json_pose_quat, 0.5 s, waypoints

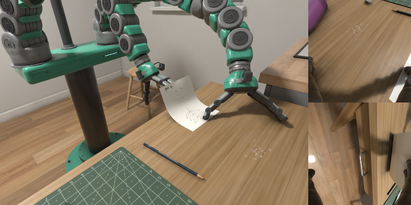R 639 24 755, 59 -4 -81, 81 -5 59, 126, tips 0 -102 125, 12 102 129, -12 102 129. L 921 66 765, 40 -50 -77, -83 -56 -7, 126, tips 0 102 126, 12 -102 129, -12 -102 129. Camera 1058 -408 1099, -63 59 -51, 71 70 -6
{"right": {"position": [0.639, 0.024, 0.755], "rotation": [0.225, 0.694, 0.650, 0.213], "gripper": 0.126, "thumb": [0.000, -0.102, 0.125], "index": [0.012, 0.102, 0.129], "middle": [-0.012, 0.102, 0.129]}, "left": {"position": [0.921, 0.066, 0.765], "rotation": [0.131, 0.825, -0.451, 0.314], "gripper": 0.126, "thumb": [0.000, 0.102, 0.126], "index": [0.012, -0.102, 0.129], "middle": [-0.012, -0.102, 0.129]}}

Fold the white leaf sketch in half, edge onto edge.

{"right": {"position": [0.707, 0.021, 0.774], "rotation": [0.180, 0.708, 0.662, 0.168], "middle": [-0.012, 0.101, 0.128]}, "left": {"position": [0.923, 0.067, 0.762], "rotation": [0.122, 0.823, -0.454, 0.320], "thumb": [0.000, 0.102, 0.127], "index": [0.012, -0.102, 0.128], "middle": [-0.012, -0.102, 0.128]}}
